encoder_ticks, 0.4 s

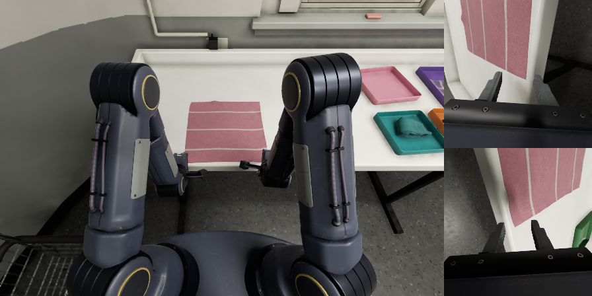R joints -28 54 -25 133 -162 40 89, 451 -166 48, 65 -7 -76, 76 -7 65, 44. L joints -20 59 -18 133 12 -55 -94, 454 143 37, 74 -3 -68, -68 2 -74, 53. Torso joints 596. Base. Head 0 56. Camera 44 0 748, 56 0 -83, 0 -100 0
1726,2659,1763,3557,210,2502,3061,44,1815,2716,1848,3566,2180,1418,979,53,596,0,0,2048,2049,2686

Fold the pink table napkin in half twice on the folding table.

1761,2564,1736,3455,261,2159,2873,51,1802,2681,1835,3521,2220,1595,950,59,597,0,0,2048,2048,2686
